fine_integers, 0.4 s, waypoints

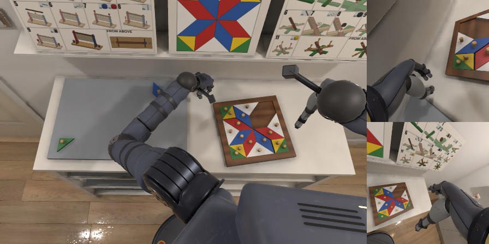R 433 86 465, 0 0 -100, 100 0 0, 96, tips 15 -12 123, 21 106 124, 4 106 125, -13 107 122, -28 104 102. L 490 431 77, 0 0 -100, -100 0 0, 22, tips 15 -28 124, 24 -66 125, 6 -65 126, -10 -40 66, -21 -39 59. Base. Camera -24 141 1057, 33 25 -91, 65 -76 3
43276,8597,46489,-22207,-22208,11,9600,1494,-1196,12309,2112,10564,12424,394,10617,12530,-1255,10667,12163,-2816,10435,10223,49009,43141,7712,-22233,22195,-90,2208,1475,-2829,12426,2406,-6559,12529,650,-6515,12552,-1003,-4011,6595,-2121,-3915,5926,0,0,0

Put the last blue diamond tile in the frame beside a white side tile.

43258,8598,46497,-22216,-22214,4,9600,1493,-1192,12310,2113,10562,12425,394,10616,12531,-1256,10666,12164,-2816,10434,10224,40818,56737,6962,-26423,16985,81,2232,1483,-2818,12428,2403,-6601,12465,647,-6475,12550,-1006,-4011,6601,-2168,-3924,5866,0,20,0
